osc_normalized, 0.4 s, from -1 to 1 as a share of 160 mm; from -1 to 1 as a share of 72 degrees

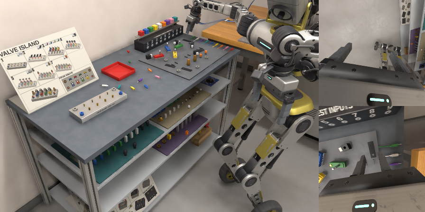R 89 -797 84, 15 -21 -97, -82 -57 0, 36. L 385 383 316, 0 0 -100, 0 -100 0, 110. Base. Camera 908 910 805, -27 -76 -59, -94 33 1

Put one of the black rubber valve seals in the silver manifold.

[0.018, -0.035, -0.132, 0.000, 0.000, 0.000, 0.35, 0.000, 0.000, 0.000, 0.000, 0.000, 0.000, -1.00, 0.000, 0.000, 0.000]
